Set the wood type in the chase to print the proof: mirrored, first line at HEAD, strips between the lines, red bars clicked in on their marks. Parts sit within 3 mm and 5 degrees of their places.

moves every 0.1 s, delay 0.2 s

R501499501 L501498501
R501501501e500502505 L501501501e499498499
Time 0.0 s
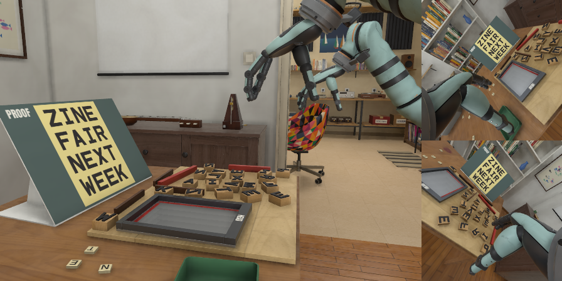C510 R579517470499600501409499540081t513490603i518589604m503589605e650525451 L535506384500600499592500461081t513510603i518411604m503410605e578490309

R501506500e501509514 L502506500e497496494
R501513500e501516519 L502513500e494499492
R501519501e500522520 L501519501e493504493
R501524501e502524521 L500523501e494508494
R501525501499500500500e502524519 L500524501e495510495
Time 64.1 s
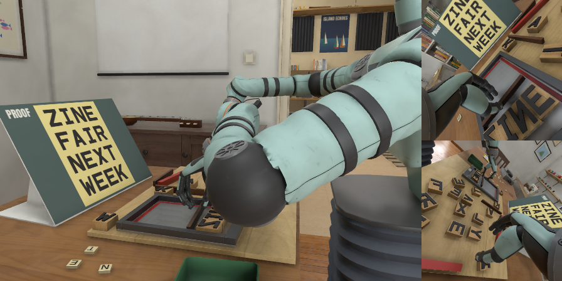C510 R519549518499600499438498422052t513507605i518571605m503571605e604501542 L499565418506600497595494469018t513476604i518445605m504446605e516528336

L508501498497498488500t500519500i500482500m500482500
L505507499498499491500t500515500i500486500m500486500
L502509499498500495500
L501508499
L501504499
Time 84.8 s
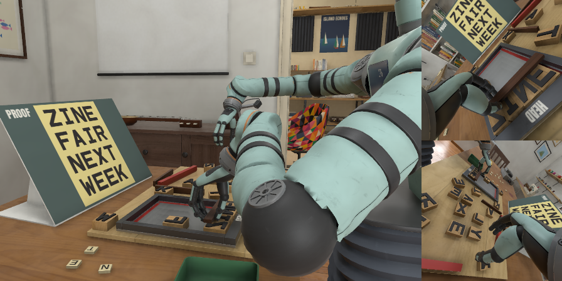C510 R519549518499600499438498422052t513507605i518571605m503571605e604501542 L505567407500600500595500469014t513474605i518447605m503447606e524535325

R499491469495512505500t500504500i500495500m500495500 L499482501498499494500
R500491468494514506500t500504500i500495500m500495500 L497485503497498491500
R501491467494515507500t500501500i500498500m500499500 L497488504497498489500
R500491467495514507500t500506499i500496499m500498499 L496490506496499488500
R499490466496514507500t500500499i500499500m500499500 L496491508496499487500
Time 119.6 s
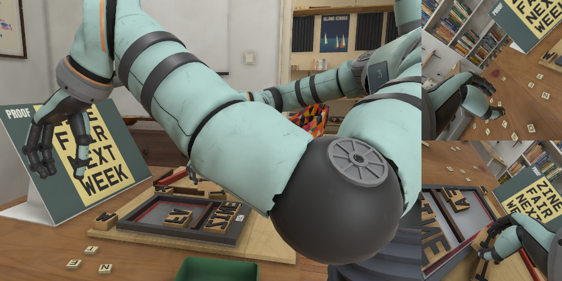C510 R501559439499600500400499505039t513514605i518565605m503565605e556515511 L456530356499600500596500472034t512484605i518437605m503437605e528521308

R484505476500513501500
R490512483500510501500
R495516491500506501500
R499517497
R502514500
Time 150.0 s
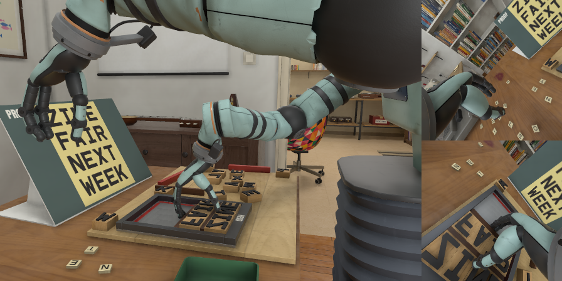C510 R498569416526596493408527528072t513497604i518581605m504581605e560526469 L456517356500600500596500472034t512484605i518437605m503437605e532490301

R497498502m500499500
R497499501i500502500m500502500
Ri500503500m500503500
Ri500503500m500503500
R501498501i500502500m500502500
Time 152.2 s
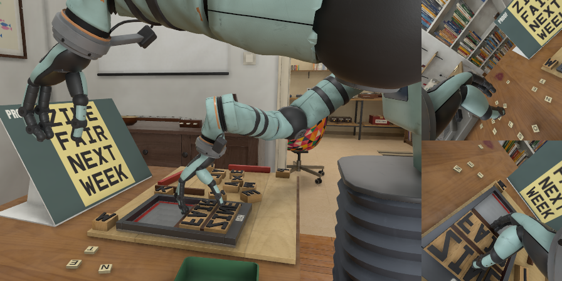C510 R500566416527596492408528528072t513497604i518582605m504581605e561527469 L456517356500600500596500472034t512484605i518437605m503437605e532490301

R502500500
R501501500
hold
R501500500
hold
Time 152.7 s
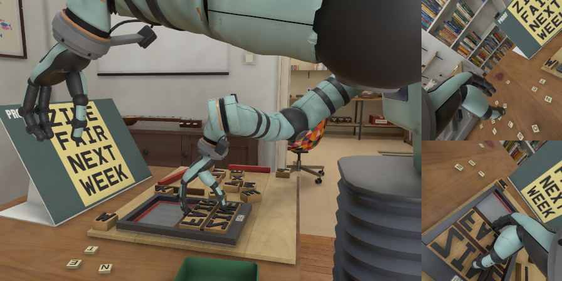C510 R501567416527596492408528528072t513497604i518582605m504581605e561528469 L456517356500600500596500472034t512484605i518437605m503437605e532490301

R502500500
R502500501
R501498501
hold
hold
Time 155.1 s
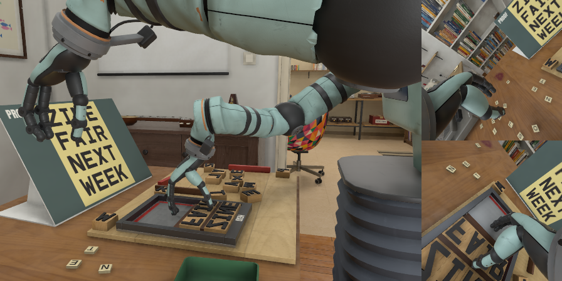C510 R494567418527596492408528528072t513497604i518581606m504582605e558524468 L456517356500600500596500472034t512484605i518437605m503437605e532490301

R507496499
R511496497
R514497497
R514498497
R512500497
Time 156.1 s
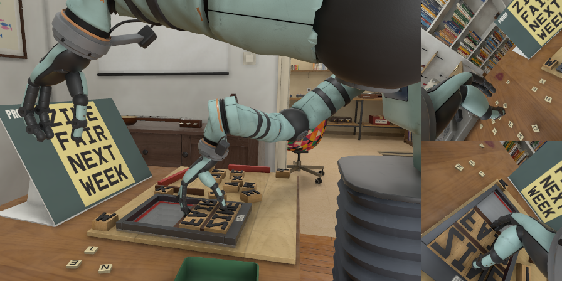C510 R501567416527596493408528528072t513497604i518581606m504582605e562528469 L456517356500600500596500472034t512484605i518437605m503437605e532490301

R501500501
R500500501
R498500502
R496500502
R495500503
R494500503i500502499m499502500
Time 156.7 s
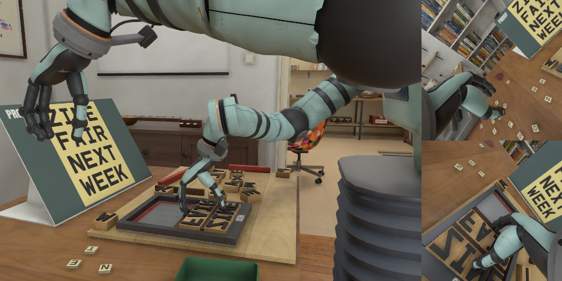C510 R500567416526596493408527528071t513497604i518580606m504581605e561528469 L456517356500600500596500472034t512484605i518437605m503437605e532490301

R493500503i500503499
R493500503
R493499504i500501500
R494497503
R496498502i500499500m501500500
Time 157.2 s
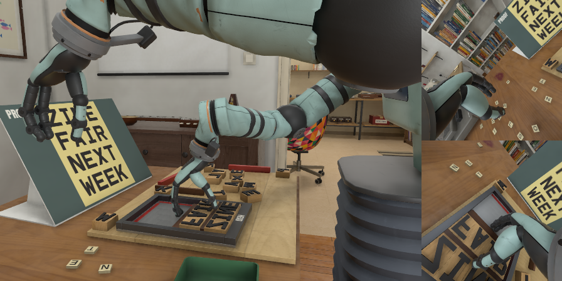C510 R496568417527596493408528528073t513497604i518582605m503582605e560526468 L456517356500600500596500472034t512484605i518437605m503437605e532490301

Rm501499500
hold
R501498501
hold
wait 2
R501490501 Lt500504500i500496500m500496500
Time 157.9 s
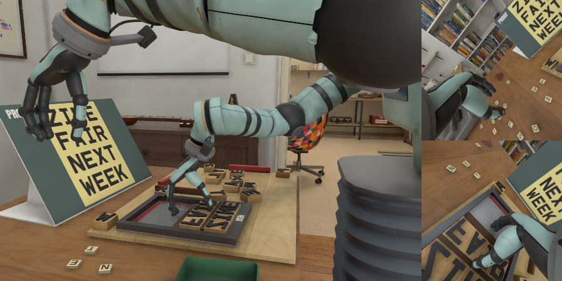C510 R494567418527596492408528528072t513497604i518581605m504582605e559524467 L456517356500600500596500472034t512484605i518437605m503437605e532490301

R502481502 Lt500510500i500490500m500490500
R503474506500500502500 Lt500515500i500485500m500485500
R506470512501500504500e498496516 Lt501518500i500483500m501483500
R511475524503499508500e501496534 Lt501518498i500484499m501482500
R515482535504498511500 Lt501513498
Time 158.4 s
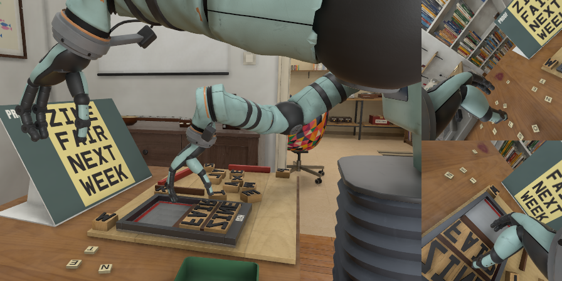C510 R495559419524597493408526528072t513497604i518581605m504582605e558524469 L456517356500600500596500472056t512495605i518426606m503426606e532490301

R518486541503497513500 Lt500507498i500494498
R520488543503498513500 L502499502i500497499
R520489544504498513500 L505502508500500501500
R519489543504498513500 L507507515i500499500
R519489543504498512500 L509512522500500502500
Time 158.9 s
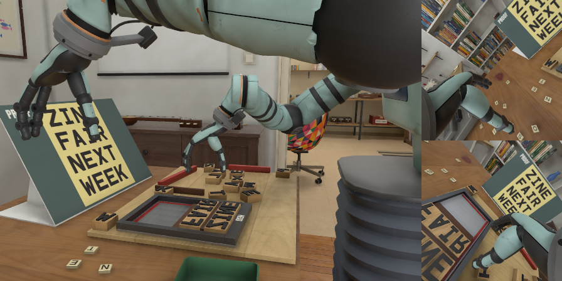C510 R503550440501600499403501526072t513497604i518582605m504582605e566527491 L456518357500600500596500472081t513510603i518411604m504411606e532490301

R518490544504498513500 L512516528501500502500
R517490542503498513500 L515519533501500502500
R517489539503498512500 L516521536501500503500
R515490536503498511500 L515522537501500503500
R513492533502499510500 L515523537501500502500
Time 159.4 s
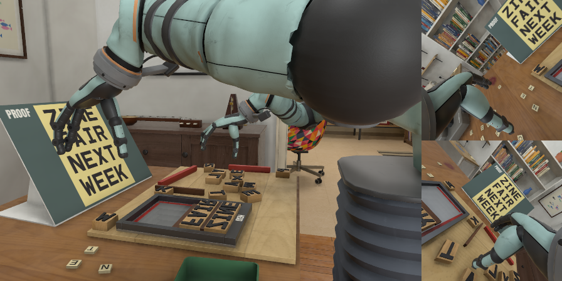C510 R511544463476597505405475521072t513497604i518582605m504582605e584527515 L462527372496600501596504472081t513510603i518411604m504411606e530496304

R511493527502499508500e529484523 L515522537501500502500
R510494521502499507500 L515520537501500503500
R508495517501500506500 L515520537501500503500
R506496512500500504500 L516521537501501503500
R504497506500499502500 L515522535501501503500
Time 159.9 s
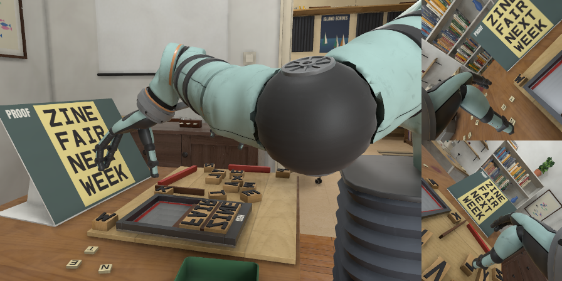C510 R517540479460591508411459518072t513497604i518582605m504582605e602519529 L470540393491600502596509472081t513510603i518411604m504411606e526508315

L514522533501500503500
R501499500 L512523528
L509525521501500502500
L505526512501500502500
L503526504
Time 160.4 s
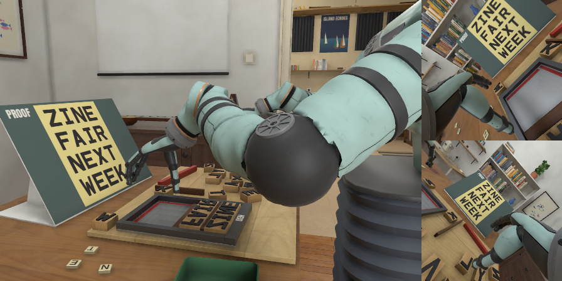C510 R518540481457590507412457517072t513497604i518582605m504582605e607517532 L477553411487599503595514472081t513510603i518411604m504411606e526520330

L502522501500500501500
L502518500
L501512499
L501508499
L501504500
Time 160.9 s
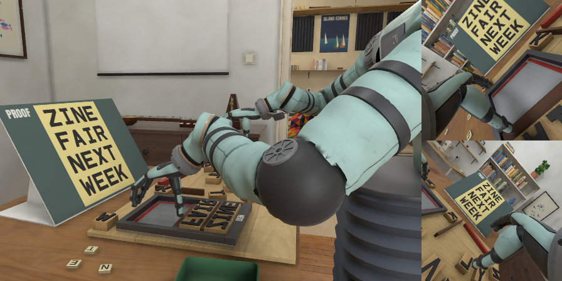C510 R518540481457590507412457517072t513497604i518582605m504582605e607517532 L478566413485599504595515472081t513510603i518411604m504411606e529526333

hold
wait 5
R500499499 L500499498
hold
hold
hold
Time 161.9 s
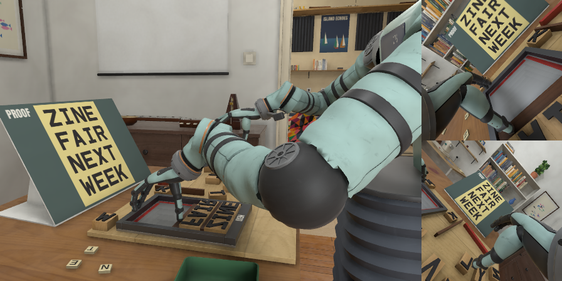C510 R518540481457590507411457517072t513497604i518582605m504582605e607517532 L478568413485599504595515472081t513510603i518411604m504411606e530527333

R501498499
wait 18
L501499500
L501501500
L501502499
hold
L501500499
hold
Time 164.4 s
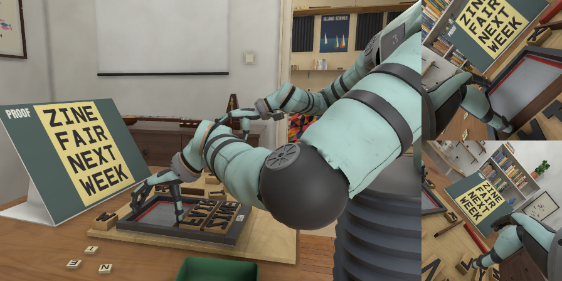C510 R518540481457590507411457517072t513497604i518582605m504582605e606517531 L478569413485599504595515472081t513510603i518411604m504411606e530528333

hold
L500500500
hold
L500499500
L498499500
L497499501
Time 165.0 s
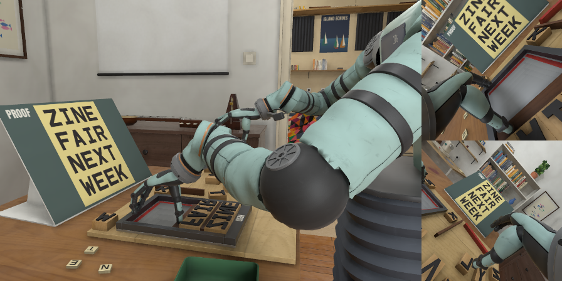C510 R518540481457590507412457517072t513497604i518582605m504582605e606517531 L477569413485599504595515472081t513511603i518411604m504411606e530528333

L496499501
L496500501
L496500501t500498500
L495499501
L495499501t501496500
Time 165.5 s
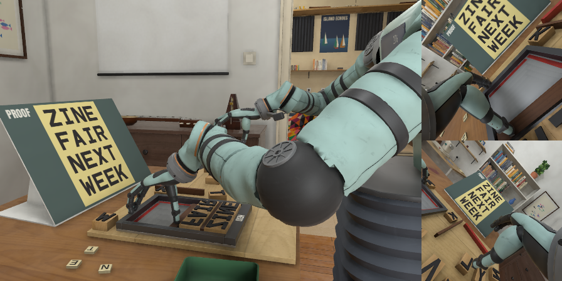C510 R518540481457590507412457517072t513497604i518582605m504582605e606517531 L475570414485599504595515472081t512512602i518411604m504411606e529527334

L495500501t501496501
L495500500t501496501
L496499500t501494502
L496499500t501492502
L497500501t500494502
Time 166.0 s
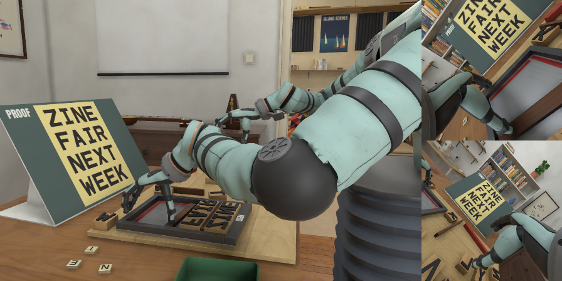C510 R518540481457590507412457517072t513497604i518582605m504582605e606517531 L472569415486599504595515472081t513511602i518411604m504411606e528526336

Lt500496501
Lt500498500
L500500499
hold
hold
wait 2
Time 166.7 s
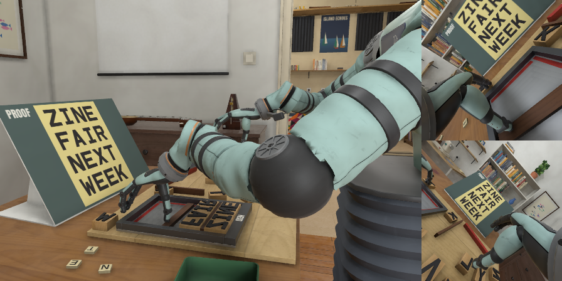C510 R518540481457590507412457517072t513497604i518582605m504582605e606517531 L471569415485599504595515472081t513507603i518411604m504411606e528526337

hold
hold
hold
hold
hold
Lt499498500
hold
hold
hold
hold
hold
hold
hold
Lt500499500
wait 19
Lt501499500
hold
hold
hold
hold
L501494500500500500500
L501490500500500499500
L501487500500500499500t499503501
L501487500499500499500t499504501
L501492500499500499500t499504500
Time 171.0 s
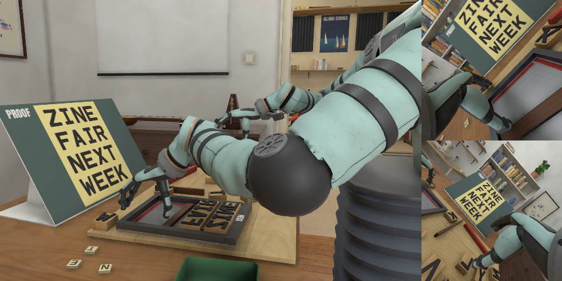C510 R518540481457590507411457517072t513497604i518582605m504582605e606517531 L471567415487599503595514472081t514506603i518411604m504411606e527525337

hold
hold
hold
L505498497500501499500t500493501i500508501m500505499
L511498495500502498500t500487501i500514501m500511499
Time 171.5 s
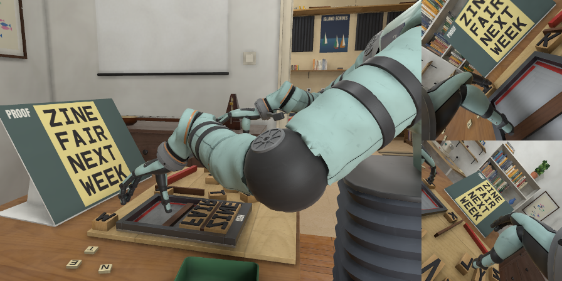C510 R518540481457590507411457517072t513497604i518582605m504582605e606517531 L471565415488599503595512472081t513511603i518411604m504411606e526524337

L514498494500502498500t500487502i500514501m500511500
L514498495499502498500t500491501i500512500m500513500
L514498496499502498500t500494500i500512500m500513501
L514499496499502498500t500497498i500511500m500512500
L514501495499502497500t500494499i500511500m500512500
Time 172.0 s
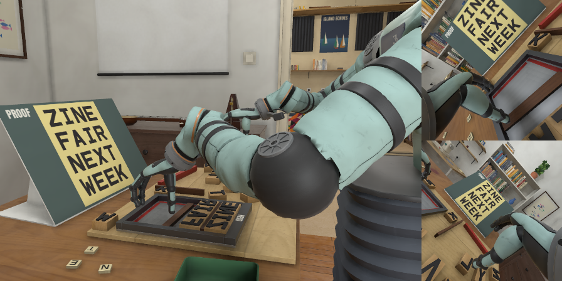C510 R518540481457590507412457517072t513497604i518582605m504582605e607517531 L477564413491600502594509469058t513496606i518428606m504425605e528525334

L514503495499502497500t500491500i500505500m499505500
L509507497500502498500t500490500i500504500m499505500
L505510499t500489500i500502500m500504500
L502510499t500498499i500505499m500503499
L501507499t500499500i500501500m500502500
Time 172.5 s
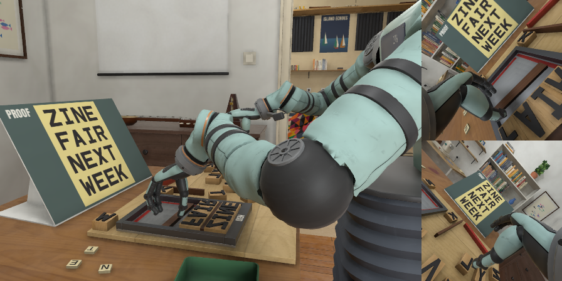C510 R518540481457590507412457517072t513497604i518582605m504582605e606517531 L483567411495600501594505465036t513487605i518439606m503438605e530526330

L500503499t500499500
Lt500494499i500502500m500501500
Lt500498500i500499500
Lt500498500
hold
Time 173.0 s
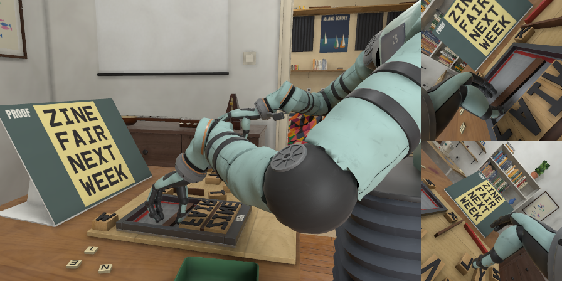C510 R518540481457590507412457517072t513497604i518582605m504582605e606517531 L483570411495600501594505465027t513481604i517442605m503441605e531527330

hold
L501499500
L501501500
L501502500e498497501
L500501500
L500501499
L501501499
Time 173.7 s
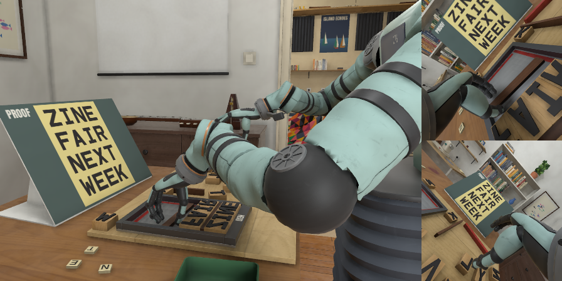C510 R518540481457590507412457517072t513497604i518582605m504582605e606517531 L484571411495600501594505465027t513481605i518441605m503441605e531527331

L501501499
L500501499
L500501499
L501499500
Lt499500500
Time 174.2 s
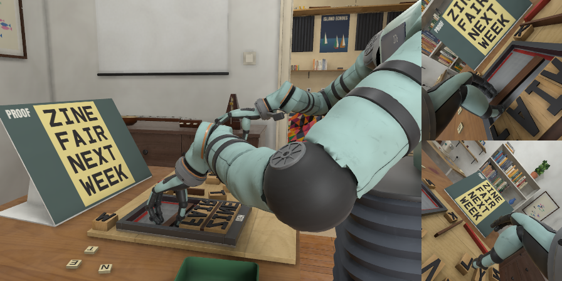C510 R518540481457590507412457517072t513497604i518582605m504582605e607517531 L483572411495600501594505465027t513481605i518441605m503441605e531527330

L500499499
hold
hold
hold
Lt500497500i500503500m500502500
Lt500492500i500508500m500508500
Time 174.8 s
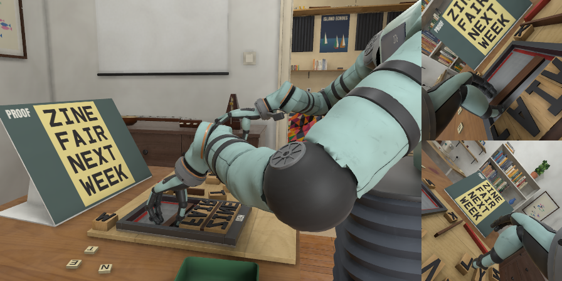C510 R518540481457590507412457517072t513497604i518582605m504582605e607517531 L483572411495600501594505465027t513480604i518441605m503441605e531527330

Lt500495500i500506500m500504500
Lt500494499i500503499m500501500
Lt501490497i500506498m500502499
Lt501489497i500507498m500503499
hold
hold
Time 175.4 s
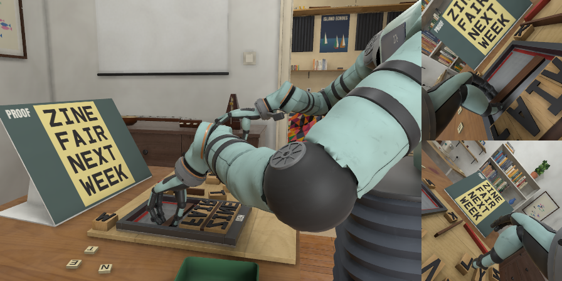C510 R518540481457590507411457517072t513497604i518582605m504582605e607517531 L483572411495600501594505465016t513474604i518446605m503445605e531527330

Lm500503499
hold
Li499507498
L501500500
hold
L501499500
hold
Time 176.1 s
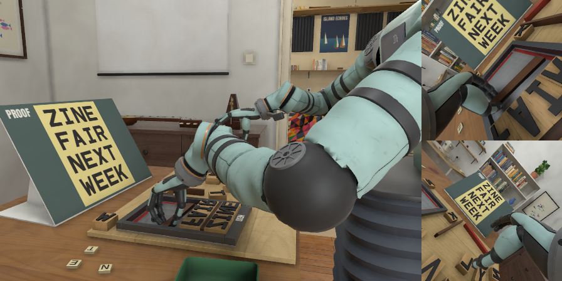C510 R518540481457590507412457517072t513497604i518582605m504582605e607517531 L483572411495600501594505465014t513473604i517447605m503447605e531527330

hold
hold
L501499499
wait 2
L501497500
L501496500
L501495499
L500494499t500497500i500502500
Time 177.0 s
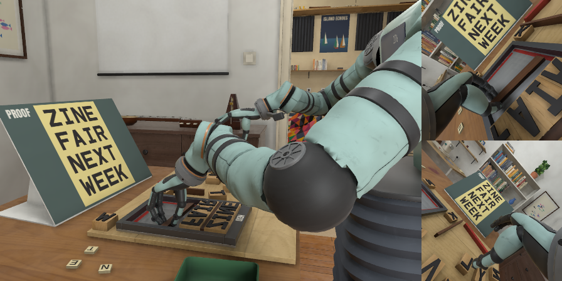C510 R518540481457590507412457517072t513497604i518582605m504582605e607517531 L483572411495600501594505465011t513472604i517449605m503447604e531527330

L500493499m500501500
L501493499t500499500
L501494500t500497499i500501499m500501500
L501499499t500502501i501499501m500500501
L501500499t500504501i501497501m500498501
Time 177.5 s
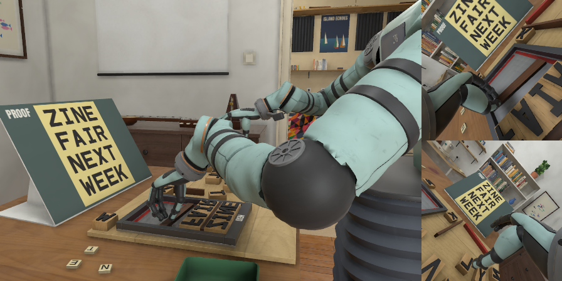C510 R518540481457590507411457517072t513497604i518582605m504582605e607517531 L483569411495600501594505465005t513468603i517452604m503449604e530526330

Lt500500501i500500501m500499500
Lt500494498i500505498m500502499
Lt501491497i500506498m500503499
Li500505498
L501495502500500499500t499506502i500496502m500498501
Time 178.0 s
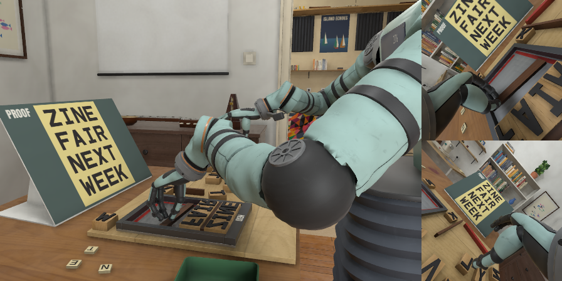C510 R518540481457590507411457517072t513497604i518582605m504582605e607517531 L483569411495600501594505465002t513466603i518453604m503449604e530526330

L501490506499501498500
L502488508498501498500t500502501i500499501m500499501
L502489508499501497500t500503501i500500501m500499501
L502492506t500501500i500501500
Lt500496499i500503499m500501499
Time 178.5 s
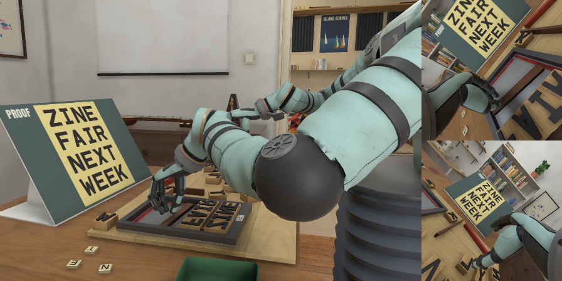C510 R518540481457590507411457517072t513497604i518582605m504582605e607517531 L484566414498600500593502464005t513468604i518452605m503449605e528525332

Lt500501501i500500499m500503500
Li500499500
Lt500502501
Lt500503501i500496502m500502499
Lt500512502i500485503m501509491
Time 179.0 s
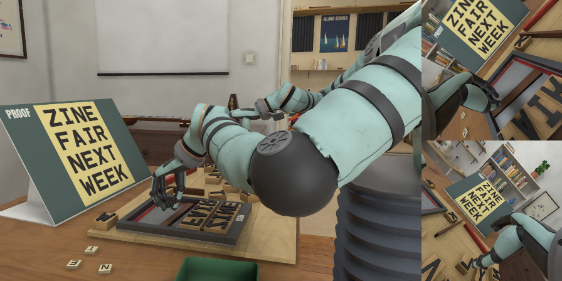C510 R518540481457590507411457517072t513497604i518582605m504582605e607517531 L484565415499600500593500464005t513469605i518452605m503451605e527524334

Lt500525502i498476502m501515476
L501498499t500532500i496471500m501512468
Lt501528498i496472496m501503468
Lt500521496m501499481
Li498490497
Lm500499496
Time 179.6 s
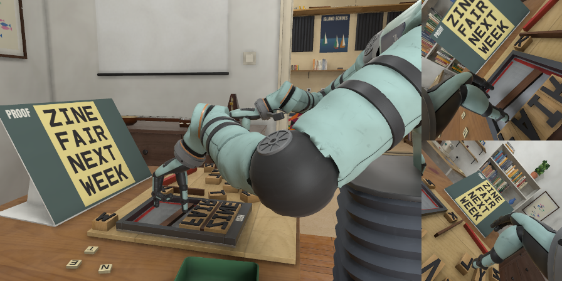C510 R518540481457590507412457517072t513497604i518582605m504582605e607517531 L484565415499600500593500464043t513499606i515421607m504466573e528524334

Lt500499500i499501500
Lt500493500i500507501
Lt500489497i500511497
Lt500487491i500513490
Lt500487487i500512487
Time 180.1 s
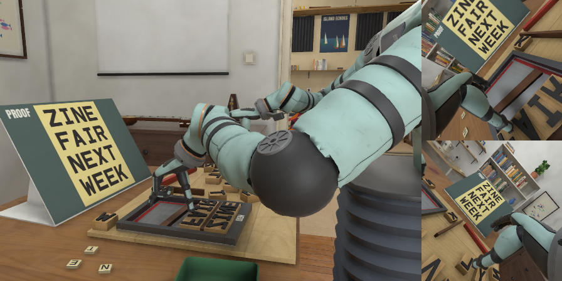C510 R518540481457590507411457517072t513497604i518582605m504582605e607517531 L484565415499600500593500464056t513507604i513414605m505463563e528524334

Lt500489489i500510489
Lt501489494i501510495
Lt501490497i501509498
Lt500497499i500502500
Lt500502499i500501500
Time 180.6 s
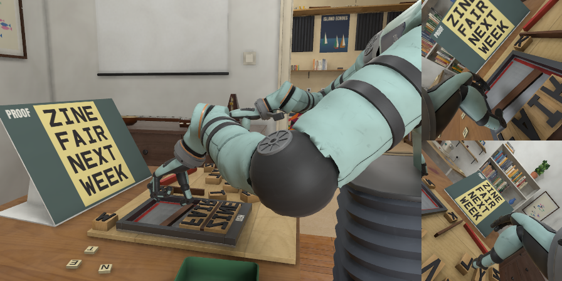C510 R518540481457590507411457517072t513497604i518582605m504582605e607517531 L484565415499600500593500464028t513488591i513434592m505463563e528524334

Lt500499500i500502500
hold
Lt500498500
Lt500497500
Li500502499
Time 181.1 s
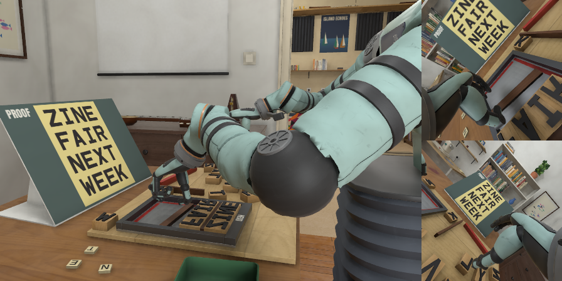C510 R518540481457590507411457517072t513497604i518582605m504582605e607517531 L484565415499600500593500464020t514484591i514439591m505463563e528524334

Lt500501500i500501500
Lt500500499i500501500
Lt500499500i500499501
Lt500499500
Lt500501500i500498500
L500499503t499507500i499493500
L501499507t499511502i499489502
L501499509t499510502i499490502
L501500510
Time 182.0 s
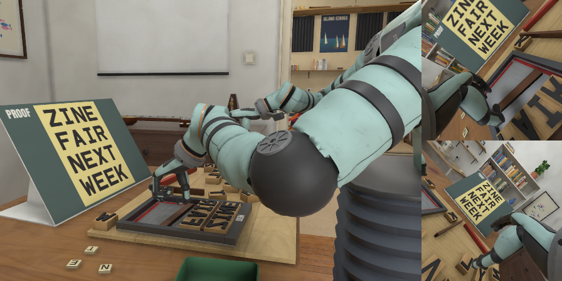C510 R518540481457590507411457517072t513497604i518582605m504582605e607517531 L484565415500600500593500464020t513483590i514438592m505463562e527524334

L501500510500501500500t500503501
L502500510
L502499508
L501499507
L501499504
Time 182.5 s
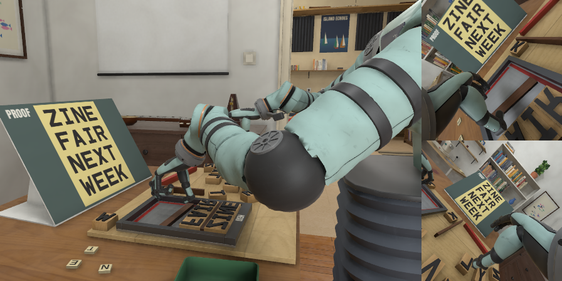C510 R518540481457590507411457517072t513497604i518582605m504582605e607517531 L484566421500600500593500463034t513493593i513429594m505463562e527525340

L501499501
hold
hold
hold
L499497499501498503500t500503504i500497504
L497496500502497506500t500507509i500491511
